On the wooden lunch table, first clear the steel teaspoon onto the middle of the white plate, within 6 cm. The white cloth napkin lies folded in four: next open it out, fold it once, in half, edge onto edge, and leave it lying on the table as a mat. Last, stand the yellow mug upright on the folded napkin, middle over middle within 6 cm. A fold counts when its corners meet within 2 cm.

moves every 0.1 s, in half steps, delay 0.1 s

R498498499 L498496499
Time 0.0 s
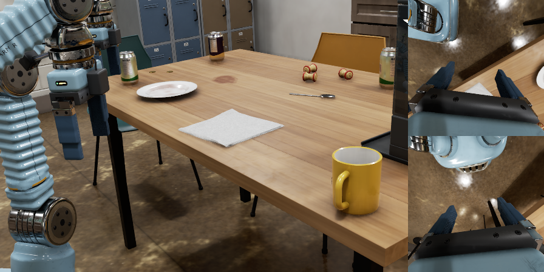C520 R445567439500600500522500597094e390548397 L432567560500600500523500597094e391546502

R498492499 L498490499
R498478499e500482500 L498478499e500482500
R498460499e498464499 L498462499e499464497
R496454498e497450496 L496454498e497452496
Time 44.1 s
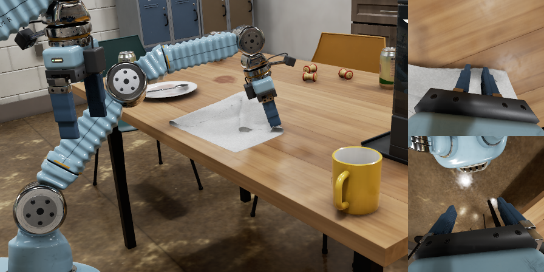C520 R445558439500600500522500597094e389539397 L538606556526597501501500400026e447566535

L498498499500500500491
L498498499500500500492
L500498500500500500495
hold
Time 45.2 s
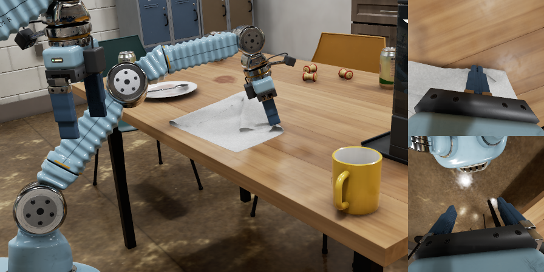C520 R445558439500600500522500597094e389539397 L538605556526597500502500400002e448566535

L501456498
L503458499
L500470500
hold
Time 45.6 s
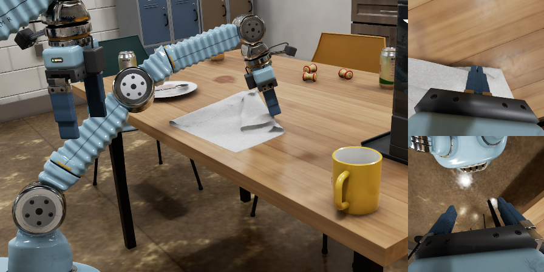C520 R445558439500600500522500597094e389539397 L539598556526597500502500400002e451569533

L498494499
hold
hold
hold
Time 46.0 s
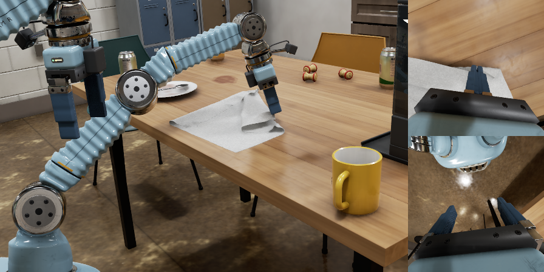C520 R445558439500600500522500597094e389539397 L539598556526597500501500400002e453570533

L525470508505498478500
L553444519509496457500
L570426525510496442500
L576430526510496442500
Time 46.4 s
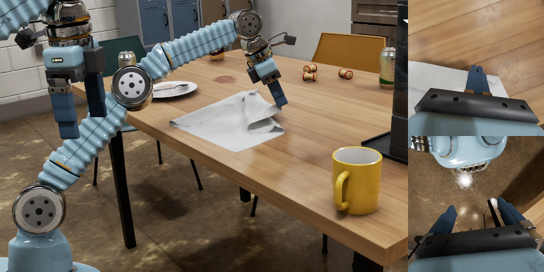C520 R445558439500600500522500597094e389539397 L547590559546589505504504400002e449566533

L583444527509496444500
L585462528507496447500
L580490528503498454500
L572512526501498464500
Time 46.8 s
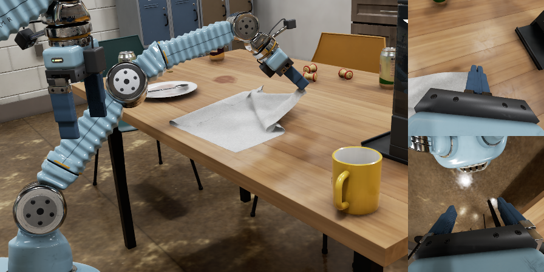C520 R445558439500600500522500597094e389539397 L561583564570570510507506400002e447566535

L568534524498498470500
L565542523498498474500
L559546522498498478500
L554548517498498483500
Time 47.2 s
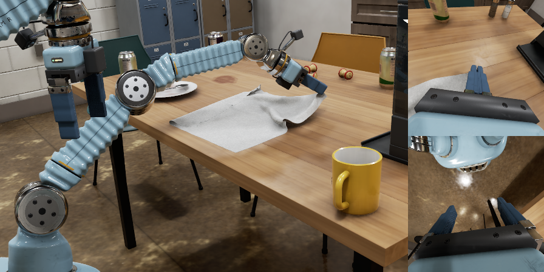C520 R445558439500600500522500597094e389539397 L574590569582556509509503400002e451572538

L548548516497498485500
L542546515498498487500
L525528508
L510510503
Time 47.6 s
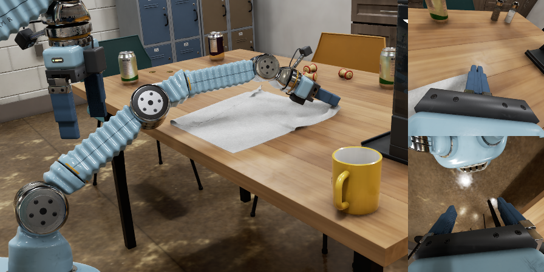C520 R445558439500600500522500597094e389539397 L584601572587549509510500401002e459583540

hold
hold
hold
L496496498500500500528
hold
